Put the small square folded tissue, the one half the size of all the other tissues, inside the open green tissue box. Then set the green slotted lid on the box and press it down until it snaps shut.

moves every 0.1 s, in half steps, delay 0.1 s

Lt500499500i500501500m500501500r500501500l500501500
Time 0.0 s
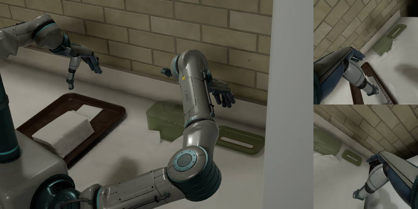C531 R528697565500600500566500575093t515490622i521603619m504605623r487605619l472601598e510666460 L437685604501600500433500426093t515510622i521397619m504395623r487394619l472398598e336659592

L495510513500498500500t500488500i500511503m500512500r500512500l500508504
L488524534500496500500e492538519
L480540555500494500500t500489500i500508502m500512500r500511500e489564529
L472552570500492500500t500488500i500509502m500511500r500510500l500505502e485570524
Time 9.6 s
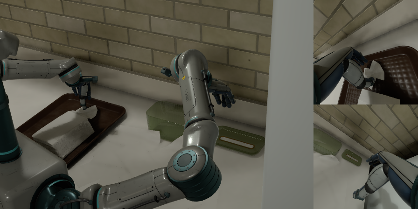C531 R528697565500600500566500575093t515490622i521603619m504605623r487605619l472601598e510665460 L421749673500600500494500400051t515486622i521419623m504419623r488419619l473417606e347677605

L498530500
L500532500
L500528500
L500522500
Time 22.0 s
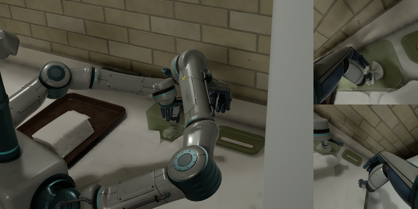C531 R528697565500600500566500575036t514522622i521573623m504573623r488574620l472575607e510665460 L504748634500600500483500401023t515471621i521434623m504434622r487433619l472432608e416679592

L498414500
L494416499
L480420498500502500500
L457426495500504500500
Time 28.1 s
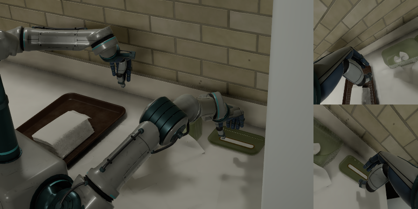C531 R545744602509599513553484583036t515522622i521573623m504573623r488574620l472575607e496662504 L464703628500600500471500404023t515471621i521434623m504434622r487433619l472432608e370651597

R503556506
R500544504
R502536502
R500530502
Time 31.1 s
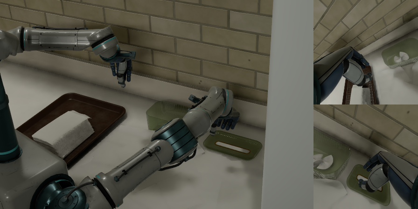C531 R538746611480597513554500584036t515522622i521573623m504573623r488574620l472575607e501679507 L465703628500600500471500404023t515471621i521434623m504434622r487433619l472432608e370651597

R500500500
hold
Rt499493502i500510500m500504500
Rt498475503i500530495m500520499r500511500l499505499
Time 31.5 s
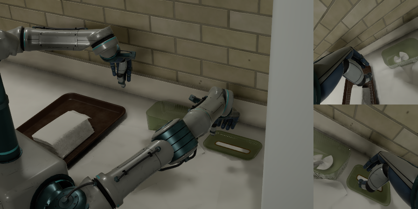C531 R538746611480597513554500584036t515522622i521573623m504573623r488574620l472575607e501679506 L465703628500600500471500404023t515471621i521434623m504434622r487433619l472432608e370651597

Rt498456495i500544486m500539493r500529496l498517496
Rt500451483i500543480m500550483r500547487l497533486
Rt501465481m500536484r500544482l497539476
Rt499482486i500515487r500529485l497531475
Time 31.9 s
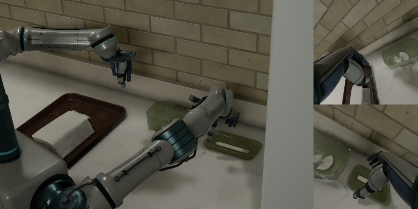C531 R538746611480597513554500584093t514482620i521615612m504610617r487601617l470592603e501679506 L465703628500600500471500404023t515471621i521434623m504434622r487433619l472432608e370651597

Rt501492492m500509492l499517483
Rt501497496m500505495r500506495
R500502500t501505503i500494506m500496504r500496504l503496505
R505520506t501509508i500489510m500490510l502496505
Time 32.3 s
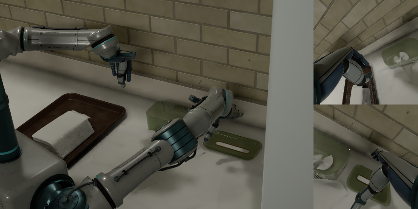C531 R538746611480597513554500584093t515464606i521630599m504631603r487630602l468622579e501679506 L465703628500600500471500404023t515471621i521434623m504434622r487433619l472432608e370651597

R508540513500498500500t500507507i500500501m500500501r500496504l501498503
R506546513t500507504i500498501m500499500r500495504l501497503
R505540509t500502501i500496503m500496503r500495504l501497503
R502536504t500502502i500494505m500495504
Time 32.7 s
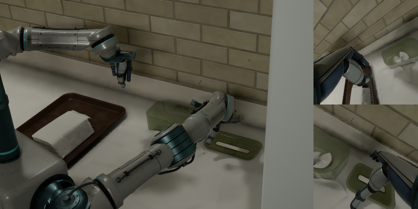C531 R539753613479597513553500584093t515471612i521625604m504627608r487625606l470619584e500685510 L465703628500600500471500404023t515471621i521434623m504434622r487433619l472432608e370651597

R500534500m500496504
R500528500t500505503i500499500m500500499
R500520502t500512506i500496502m500497501
R500516502t500501501i500498501m500499501
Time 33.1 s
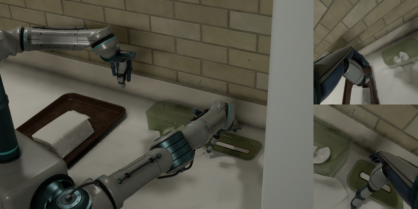C531 R540760613479597513554500584093t515474615i521619609m504622612r488621610l471616587e500691511 L465703628500600500471500404023t515471621i521434623m504434622r487433619l472432608e370651597

R502514500t500504501i500496503m500497502
Rt501508503i500494503m500496502
Rt499493496i500502499m500501500
Rt499492496
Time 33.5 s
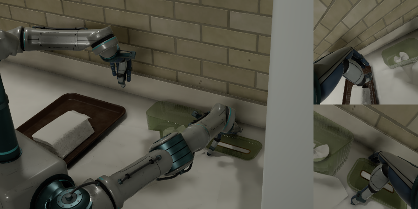C531 R540762613479597513554500584093t516480617i521615611m504619613r488621610l471616587e499692512 L465703628500600500471500404023t515471621i521434623m504434622r487433619l472432608e370651597

Rt499490495
Rt499494497m500501500
hold
R500502500t500502501
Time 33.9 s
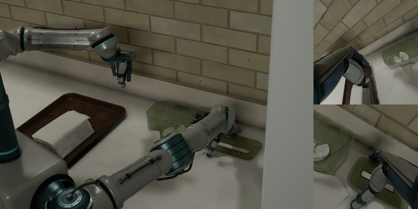C531 R540763613479597513554500584093t515471613i521618609m504621613r488621610l471616587e499693512 L465703628500600500471500404023t515471621i521434623m504434622r487433619l472432608e370651597

R500506500
R498506500
Rt500503502
Rm500499500
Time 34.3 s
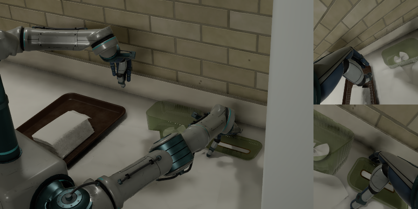C531 R540763613480597513554500584093t515471613i521619609m504621613r488621610l471616587e499693512 L464703628500600500471500404023t515471621i521434623m504434622r487433619l472432608e370651597

hold
Rt500504502
R500498500m500499500
R500486500
R500482500t500503501
R500488500t500500499
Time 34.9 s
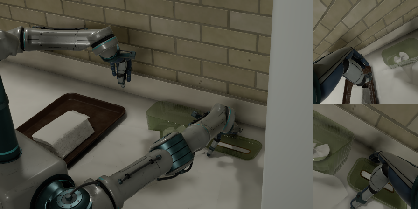C531 R540762613479597513554500584093t515475615i521619609m504620613r488621610l471616587e499692512 L465703628500600500471500404023t515471621i521434623m504434622r487433619l472432608e370651597

Rt500498499
hold
hold
Rt493508504i501497503m500497503r499497503
Rt493510505m500493503r499492504
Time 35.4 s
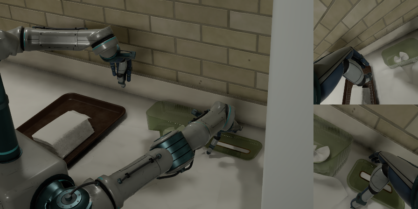C531 R540760613479597513554500584093t515474615i521619609m504620613r488621610l471616587e499691511 L465703628500600500471500404023t515471621i521434623m504434622r487433619l472432608e370651597

Rt493510504i502497503m499492503r497491504
Rt494507502i502497502m499491502r498491504
Rt495505501i501496502m499493502r499491503
Rt496504501i500495503m500494503r500491503
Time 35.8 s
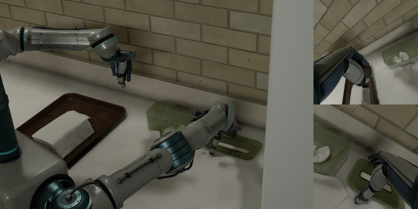C531 R540760613479597513554500584093t507484619i523615613m503612616r485612614l471616587e499691511 L465703628500600500471500404023t515471621i521434623m504434622r487433619l472432608e370651597

Rt496504500m500494502r500491503
Rt495506500i500496502m500494502r500491503
Rt494507500i500494503m500493502r500491503
Ri500493503
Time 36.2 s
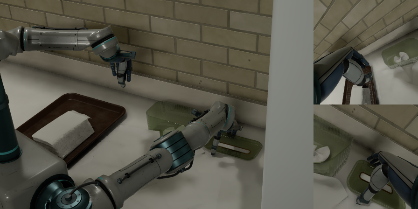C531 R540760613480597513554500584093t502484618i523610616m503607619r485607616l471616587e499691511 L465703628500600500471500404023t515471621i521434623m504434622r487433619l472432608e370651597

Rt495510500i499494502
Rt494511501i499492503m501496501r501492502
hold
R500500500t496508502i500493502
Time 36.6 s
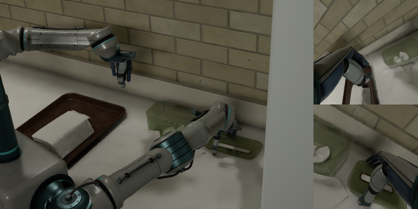C531 R540760613480597513554500584093t498484616i523603619m503605620r485607617l471616587e500691511 L465703628500600500471500404023t515471621i521434623m504434622r487433619l472432608e370651597

Ri499492502
R500500500
Rt498510502i499494501
Rt499511502
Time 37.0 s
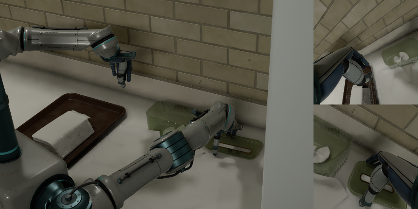C531 R540760613480597514554500584093t496483616i523601620m504605620r485606617l471616587e500690511 L465703628500600500471500404023t515471621i521434623m504434622r487433619l472432608e370651597

hold
R500500500
R500498500
R500490500
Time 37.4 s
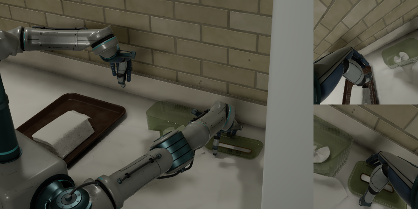C531 R540760613479597513554500584093t496484616i523601619m504605620r485606617l471616587e500690511 L465703628500600500471500404023t515471621i521434623m504434622r487433619l472432608e370651597

R500480500
R498472498
R498470496
R495460492e510472483
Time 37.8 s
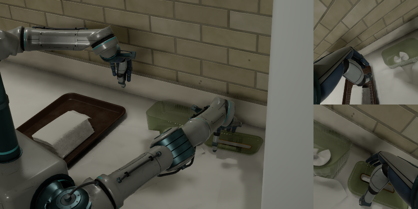C531 R539755613479597513554500584093t496484616i522600619m503605620r485607616l471616587e500688511 L465703628500600500471500404023t515471621i521434623m504434622r487433619l472432608e370651597

R490448487
R488434479
R485426475
R486436479
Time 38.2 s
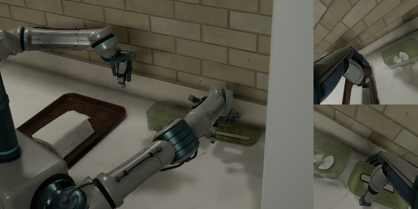C531 R537743610480597514554499584093t496484616i522600619m503605620r485607616l471616587e502678505 L465703628500600500471500404023t515471621i521434623m504434622r487433619l472432608e370651597

R490454485
R495478492
R500494498
hold
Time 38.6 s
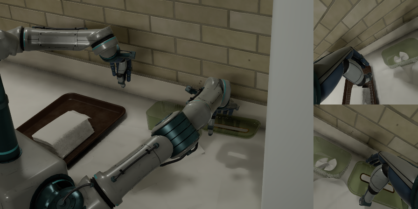C531 R536735607480597513554500584093t496484616i522600619m503605620r485607616l471616587e502670500 L465703628500600500471500404023t515471621i521434623m504434622r487433619l472432608e370651597

hold
hold
Lt499507503i500489501m500496501r500499500
Lt498528504i500466497m499479501r500488501l500495500
Lt500551494i500447484m499454493r500470499l498479497
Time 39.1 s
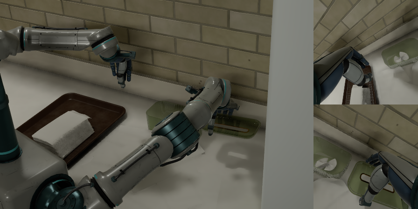C531 R536735607480597513554500584093t496484616i522600619m503605620r485607616l471616587e502670500 L465703628500600500471500404030t515475623i521428624m504432623r487433619l472432608e370651597

Lt500554483i500450477m500443482r500448488l496459484
Lt499538482i500470482m501459483r500449482l496453472
Lt500520485i500485487l498465473
Lm500491493l500483482
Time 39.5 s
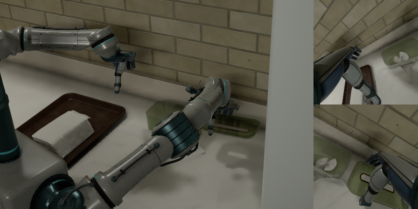C531 R536735607480597513554500584093t496484616i522600619m503605620r485607616l471616587e502670500 L465703628500600500471500404093t514532610i521374603m504374608r487378608l468387590e370651597

Lr500493494
R498496500 L500498500498500498500t501494503i500507506m500504504r500506505l502504505
R492480503502500504500 L498492498493496495500t501491508i500511510m500509508r500506505l502504505
R482458504509500507500 L498484496489490489500t500494506i500500501m500501501r500505504l501504505
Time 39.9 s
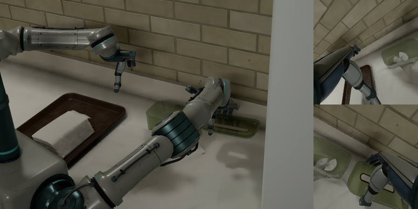C531 R535734607479597513554500584093t496484616i522600619m503605620r485607616l471616587e502670500 L465703628501600499471499404093t515534607i521373602m504372607r487372604l469379581e370651597

R469428508515500512500 L497476494486486483500t500495503i500502501m500502501r500505504l501504505
R457406511520502520500 L495474492482484480500t500499501i500504503m500504503l501502503
R449394512525504529500e510480461 L493472493479482478500t500497502i500506504m500505504l501503503
R447398512528504535500 L495474494479482478500i500504503m500504503
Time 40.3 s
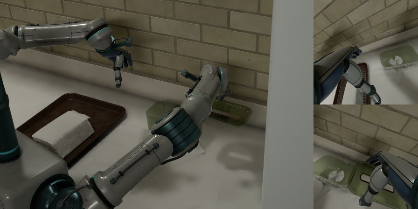C531 R527717610468591526555495583093t496484616i522600619m503605620r485607616l471616587e502664496 L464697626515598487482490402093t515528612i521379607m504377611r487379609l471383586e366653598

R453410513529506539500 L497474494479484478500t500496503i500500499m500500499
R457422513527508545500 L497474492477484478500t500500501i500501501m500501501
R461436510526508549500 L495474492479482478500t500498500i500499500
R463446510524508554500 L495474492479482478500t500494502i500502502m500502502
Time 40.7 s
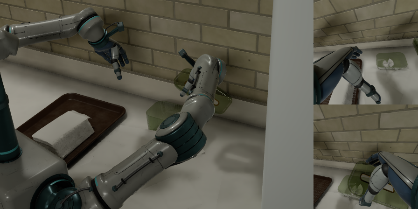C531 R516697613445569546561496579093t496484616i522600619m503605620r485607616l471616587e505663488 L464691624533591475492476403093t515525615i521381608m504379612r487379610l471385587e361655599

R467458510521508560500 L497472490479484478500t500502499i500500501m500500501
R469466510517508566500 L497474492477484478500t500501500
R473478509514506571500 L497476492477482478500t500504498
R477486509512504573500 L497478492480482480500
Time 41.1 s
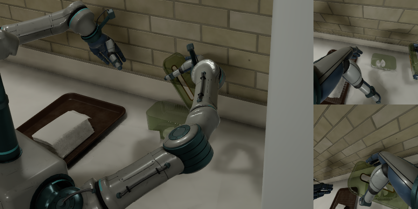C531 R508686616425530559564515575093t496484616i522600619m503605620r485607616l471616587e508668485 L464685622552579467499461408093t515525615i521381609m504379613r487379610l471385587e356659600

R479494506509500578500 L499480494480484480500
R481498506505498582500 L501484494479484478500
R483502506502494586500 L502488496482484480500
R485506506498490591500 L504490496484488484500
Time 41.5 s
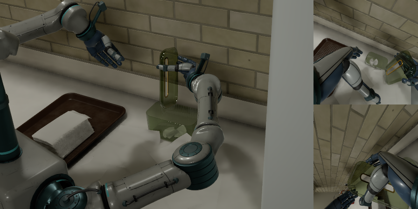C531 R503683618422478559546545577093t496484616i522600619m503605620r485607616l471616587e512680485 L465680621568564463504447415093t514526615i521381609m504379613r487379610l471385587e352662601

R488506503493486583500 L513488494491494491500
R490506503492484575500e499550510 L527488491
R494504501494488557500 L535494492
R498506500494492537500 L536502494
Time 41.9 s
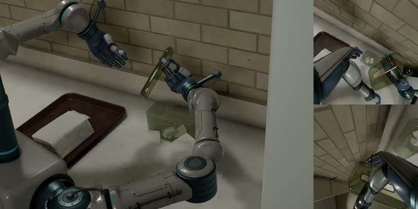C531 R501683619443439554503565576093t496484616i522600619m503606620r485607616l471616587e513693487 L469678619573558463504442418093t514526615i521381609m504379613r487379610l471385587e353663602

R498500500498494516500 L522504498
R498500500501498506500
hold
hold
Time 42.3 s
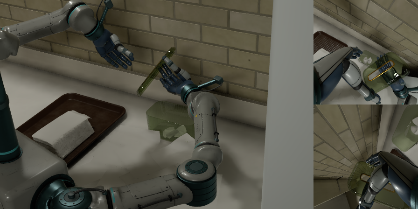C531 R501683619449433554493565575093t496485616i522600619m503606620r485607616l471616587e513696488 L473678619573558463504442418093t514526615i521381609m504379613r487379610l471385587e357661602

R500500500 L517514494502498498500t501497501i500504502m500503502r500503502l500502502
L539528486t501496502m500503501
L546536483502498498500t501497501i500503502m500503502
L544534483502498496500t500495503i500503502m500503501
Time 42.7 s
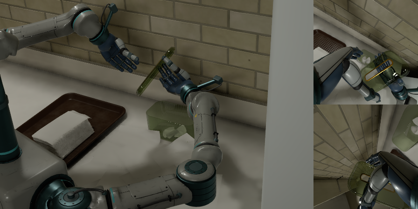C531 R501682619449433554494565576093t496485616i522600619m503606620r485607616l471616587e513696488 L478682617574557464504443418093t515523616i521384611m504382615r487382612l471386589e359661602

L538530484t500500499i500499500m499500500
L531524487t500501499i500499500m499500500l501501501
L527520487m500499500
L523518489e519508506
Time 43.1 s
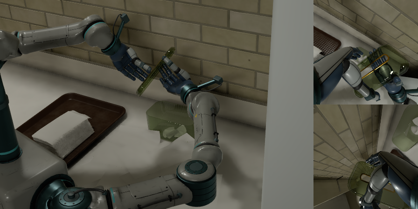C531 R501683619449433554494565576093t496485616i522600619m503606620r485607616l471616587e513696488 L486688614575556465504443418093t514522616i521384612m503383615r487382612l471387590e366662603

L513512492
Li500501500l500499500
hold
hold
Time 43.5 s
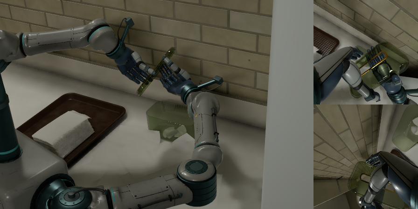C531 R501683619449433554494565576093t496485616i522600619m503606620r485607616l471616587e513696488 L489690612575556465504443418093t514522616i521384612m504382615r487382612l472387590e368662604

Lt494494502i501503502m500503503r499503502
Lt494491504m500508503r499509504
Lt494493503i502503502m499509502r498509504
Lt497492502i501503502m499509502r498509503
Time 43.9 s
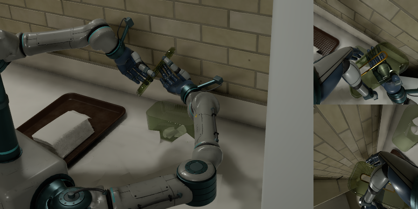C531 R501683619449433554494565576093t496485616i522600619m503606620r485607616l471616587e513696488 L488690612575556465504443418093t509517618i522387613m504387618r487388615l472387590e368662604

Lt496494501i501503502m500509502r499509503
Lt496494501i500503502m500509502r500509503
Lt495493500i500504502m500509501r500509502
Lt492491499i500505502m500508501r500509502
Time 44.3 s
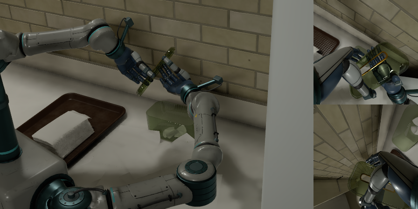C531 R501683618449433554494565575093t496484616i522600619m503605620r485607616l471616587e513696488 L488690613575556465504443418093t507515619i523390616m503393619r485394617l472387590e368662604

Lt490489499i500506502
R500500500500500500500 Lt489490500i500506502
hold
hold
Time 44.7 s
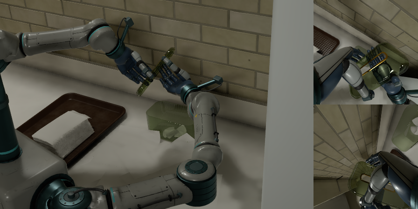C531 R501683618449433554494565575093t495485616i522600619m503605620r485607616l471616587e513695487 L488690613575556465505443418093t502513618i523394617m503393619r485395617l472387590e368662604

Rt500507502i500497501m500497501r500493502
Rt500502500i500499500m500499500r500498501
Rt500499499i500501499m500501499r500501500l500501499
Rt500497499i500504498m500503498r500502500l499503497
Rt503494499i500506497m500505497r500504500l499505495
Rt511488496i499517490m500513492r501516491l498506493
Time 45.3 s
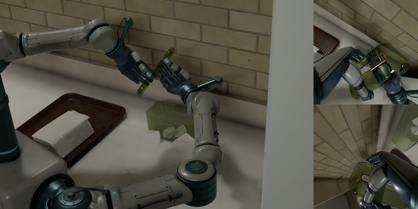C531 R501683618449433554494565575093t493482614i522602618m503608619r485609616l470618585e513696487 L488690613575556465505443418093t500513618i523395617m503393619r485395617l472387590e368662604

Rt521489491i499517490m501514492r502518488
Rt520495493i499514491m501511494r502512491
Rt515498497i500507495m501506497l501499502
Rt501498499m500503499r500499500l501496505
